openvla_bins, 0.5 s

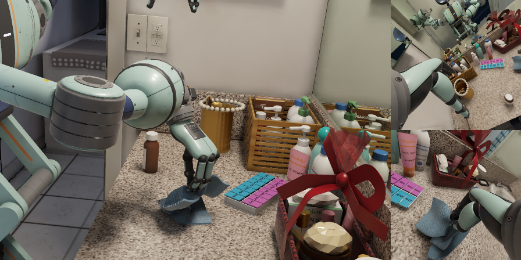R 4 114 960, -12 92 37, 74 33 -58, 2, tips 15 29 124, 22 45 124, 4 47 125, -12 47 121. L -63 -335 1227, -8 94 32, -100 -9 3, 96, tips 15 12 123, 21 -106 124, 4 -106 125, -13 -107 122. Camera 514, 8 -94 -32

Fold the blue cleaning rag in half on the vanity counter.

82 65 144 132 43 90 0 128 128 128 128 128 128 128 128 128 128 128 128 128 128 128 128 128 128 255 128 128 128 128 128 128 128 128 128 128 128 128
